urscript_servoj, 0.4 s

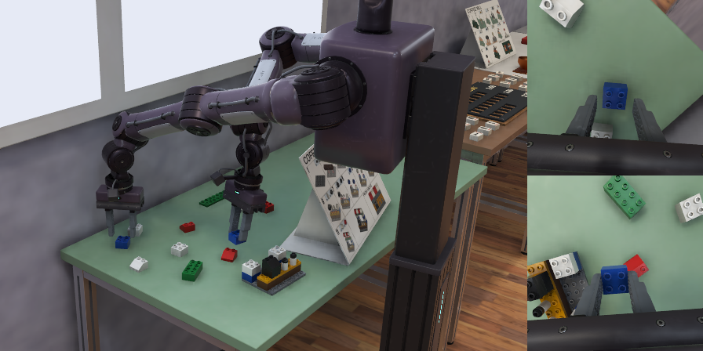R joints 85 6 -115 106 -58 -18 123, 328 61 90, 8 16 -98, 90 -44 0, 31. L joints 75 -6 -131 18 -60 30 60, 630 124 41, -1 0 -100, 93 37 -1, 45. Torso joints 799. Base. Camera -377 1435 917, 39 -83 -40, -90 -44 4
servoj([1.4789, 0.1068, -2.0072, 1.8573, -1.0101, -0.3159, 2.1424]) # right
rq_move(184) # right
servoj([1.3135, -0.1067, -2.2814, 0.3198, -1.0461, 0.5269, 1.0469]) # left
rq_move(152) # left
set_torso([0.799])
set_base([0.000, 0.000, 0.0000])

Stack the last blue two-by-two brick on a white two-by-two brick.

servoj([1.4289, -0.0853, -2.0198, 1.8224, -1.0180, -0.3435, 2.1189]) # right
rq_move(254) # right
servoj([1.3048, -0.1238, -2.3135, 0.2927, -1.0349, 0.5517, 1.0579]) # left
